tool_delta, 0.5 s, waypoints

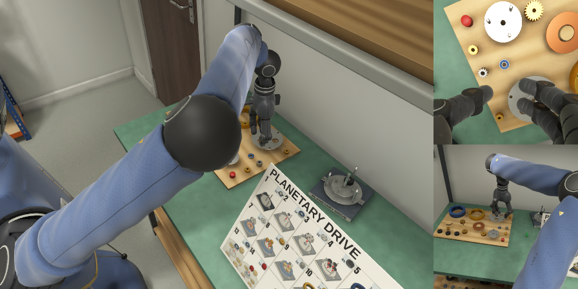R 129 736 777, 1 100 0, -15 0 99, 34, tips 0 -29 177, 15 27 178, -15 27 178. Base. Camera 844, -1 71 71, 100 2 0

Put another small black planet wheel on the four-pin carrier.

R648616521499501541501t500500500i500500500m500500500
